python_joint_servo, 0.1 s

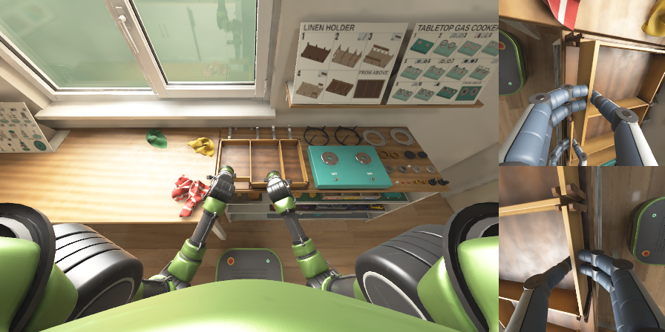R joints -21 -13 111 -23 -48 -152, 484 -114 829, 25 0 -97, -97 -1 -25, 1, tips 0 -15 147, 12 3 143, -12 3 143. L joints -25 -13 121 -28 -54 -150, 483 99 900, 34 0 -94, 94 0 34, 0, tips 0 15 148, 12 0 139, -12 0 139. Torso joints 648. Base. Head 0 58. Camera 101 0 1639, 53 0 -85, 0 -100 0
right.servo_j([-0.363, -0.222, 1.940, -0.394, -0.838, -2.658])
right.gripper.move(0.001)
right.move_thumb(0.000, -0.015, 0.147)
right.move_index(0.012, 0.003, 0.143)
right.move_middle(-0.012, 0.003, 0.143)
left.servo_j([-0.444, -0.234, 2.119, -0.484, -0.943, -2.611])
left.gripper.move(0.000)
left.move_thumb(0.000, 0.015, 0.148)
left.move_index(0.012, 0.000, 0.139)
left.move_middle(-0.012, 0.000, 0.139)
torso.move(0.648)
base.move(0.000, 0.000, 0.000)
head.move(-0.001, 1.013)

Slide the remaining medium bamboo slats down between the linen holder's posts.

right.servo_j([-0.363, -0.221, 1.938, -0.394, -0.836, -2.656])
right.gripper.move(0.000)
right.move_thumb(0.000, -0.003, 0.143)
right.move_index(0.012, -0.003, 0.141)
right.move_middle(-0.012, -0.003, 0.141)
left.servo_j([-0.451, -0.239, 2.105, -0.503, -0.922, -2.588])
left.move_thumb(0.000, -0.013, 0.135)
left.move_index(0.012, 0.016, 0.128)
left.move_middle(-0.012, 0.017, 0.128)
